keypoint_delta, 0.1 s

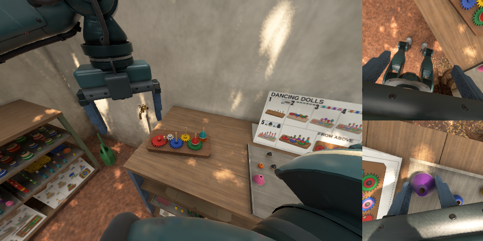R 760 502 279, 26 97 2, 10 0 -99, 43. L -112 172 217, 0 100 0, 92 0 39, 110. Base. Camera 549, 0 62 78, 100 0 0

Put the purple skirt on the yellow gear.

R490470500499500494501500509 L500500500
